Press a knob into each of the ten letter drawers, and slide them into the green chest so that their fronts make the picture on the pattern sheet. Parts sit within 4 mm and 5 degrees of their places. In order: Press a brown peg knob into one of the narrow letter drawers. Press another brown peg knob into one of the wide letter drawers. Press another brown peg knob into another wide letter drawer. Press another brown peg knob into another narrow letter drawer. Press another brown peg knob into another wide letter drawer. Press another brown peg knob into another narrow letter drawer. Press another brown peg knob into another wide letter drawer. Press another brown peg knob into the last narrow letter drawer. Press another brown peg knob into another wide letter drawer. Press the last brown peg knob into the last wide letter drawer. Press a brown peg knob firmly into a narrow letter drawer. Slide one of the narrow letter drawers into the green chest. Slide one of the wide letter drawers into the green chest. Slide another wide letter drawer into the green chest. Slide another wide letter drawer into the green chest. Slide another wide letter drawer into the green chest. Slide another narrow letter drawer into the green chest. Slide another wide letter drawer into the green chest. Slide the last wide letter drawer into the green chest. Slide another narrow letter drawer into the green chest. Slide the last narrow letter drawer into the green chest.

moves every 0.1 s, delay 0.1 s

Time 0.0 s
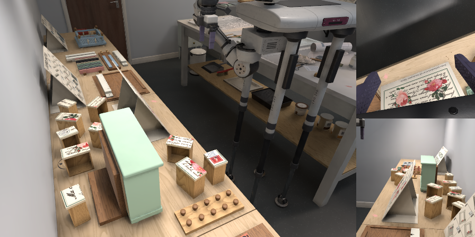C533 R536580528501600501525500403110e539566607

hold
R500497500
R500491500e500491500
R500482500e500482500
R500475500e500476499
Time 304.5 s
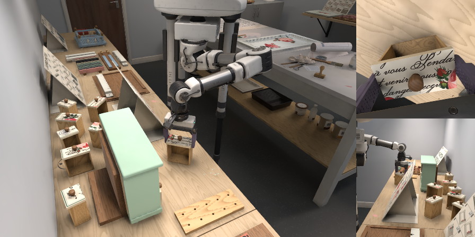C533 R504654441500600499404500529100e584582482

hold
hold
hold
R500498499499501500500
R500497499499502500500
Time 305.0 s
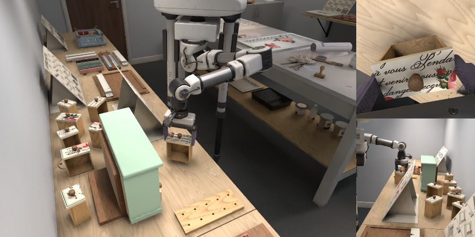C533 R504652441500600499404500529100e584581482

R501495499498503501500
R501494498496504501500
R501492497495505502500
R500491496494507503500
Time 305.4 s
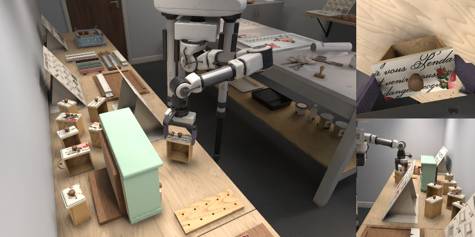C533 R504650441499600495405500533100e585580484

R500488496492509504500
R501486495491510504500
R501486494490511506500
R500488492489511507500
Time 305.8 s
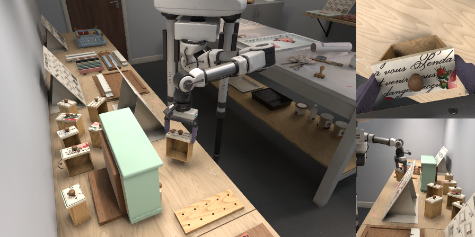C533 R504646439493599485410500544100e589580488

R499491491488511509500
R498494491489511510500
R498495491489511510500
R498495491489510510500
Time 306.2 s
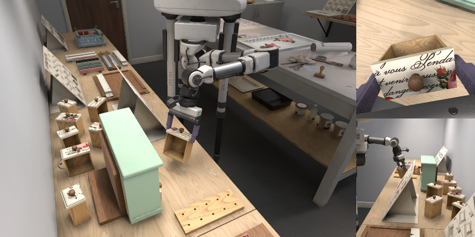C533 R504642436480594473417498556100e596585495

R497496492488510510500
R497496492488511511500
R498495492489511511500
R498495492489510511500
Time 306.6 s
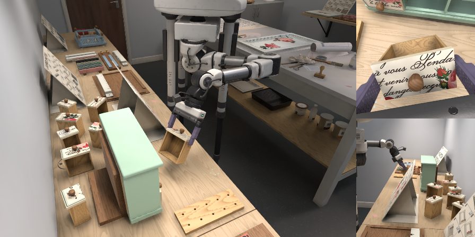C533 R503640432460583462429497570100e603596502

R497495493489510511500
R496496494489510511500
R496497494490509512500
R495499493490509513500
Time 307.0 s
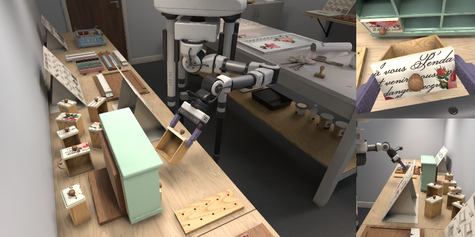C533 R502638429442570458440498580100e606609509

R493502494491509514500
R493503495492508514500
R494503495493507514500
R495502495493507513500
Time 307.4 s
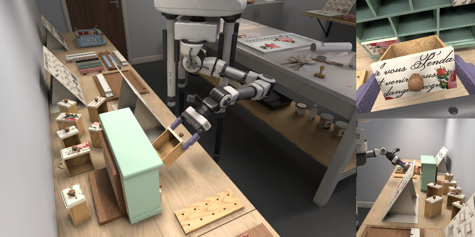C533 R499638427425551458451498587100e606627514

R496502496494507512500
R496501496494506511500
R496501496495505510500
R496501497496504509500
